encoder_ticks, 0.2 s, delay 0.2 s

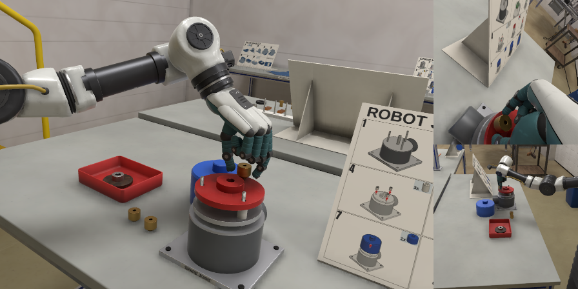R joints 63 30 42 -15 -83 54, 566 -622 153, 0 0 -100, 19 -98 0, 18, tips 15 23 124, 15 70 126, 6 43 74, -11 42 64, -22 40 59. Torso joints 337. Base. Camera 80 -902 387, 77 54 -33, 60 -80 8
2760,2394,2526,1878,1100,2661,18,15,23,124,15,70,126,6,43,74,-11,42,64,-22,40,59,337,0,0,2048

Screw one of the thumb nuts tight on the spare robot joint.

2647,2496,2712,2216,1160,2248,18,14,23,124,15,70,125,6,43,74,-11,41,65,-22,39,60,337,0,0,2048
